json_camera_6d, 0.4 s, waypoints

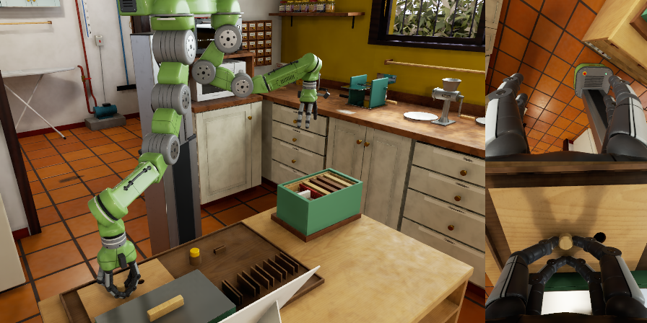R -322 344 998, 2 93 38, 80 -24 55, 16, tips 19 -16 146, 18 16 146, -18 5 146, -18 -5 146. L 294 -185 1685, 1 93 38, -40 35 -84, 126, tips 18 74 147, 18 -74 147, -18 -74 147, -18 74 147. Base. Camera 725, -1 -93 -38
{"right": {"position": [-0.322, 0.344, 0.998], "rotation": [-0.600, -0.293, 0.745, 0.800, -0.240, 0.550], "gripper": 0.016, "thumb": [0.019, -0.016, 0.146], "index": [0.018, 0.016, 0.146], "middle": [-0.018, 0.005, 0.146], "ring": [-0.018, -0.005, 0.146]}, "left": {"position": [0.294, -0.185, 1.685], "rotation": [0.915, 0.142, -0.377, -0.403, 0.352, -0.845], "gripper": 0.126, "thumb": [0.018, 0.074, 0.147], "index": [0.018, -0.074, 0.147], "middle": [-0.018, -0.074, 0.147], "ring": [-0.018, 0.074, 0.147]}, "base": [0.000, 0.000, 0.000]}

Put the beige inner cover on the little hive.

{"right": {"position": [-0.322, 0.307, 0.982], "rotation": [-0.600, -0.293, 0.745, 0.800, -0.240, 0.550], "gripper": 0.001, "thumb": [0.019, 0.005, 0.136], "index": [0.018, -0.014, 0.130], "middle": [-0.018, -0.026, 0.126], "ring": [-0.018, 0.025, 0.127]}, "left": {"position": [0.294, -0.185, 1.685], "rotation": [0.915, 0.142, -0.377, -0.403, 0.351, -0.845], "gripper": 0.126, "thumb": [0.018, 0.074, 0.147], "index": [0.018, -0.074, 0.147], "middle": [-0.018, -0.074, 0.147], "ring": [-0.018, 0.074, 0.147]}, "base": [0.000, 0.000, 0.000]}
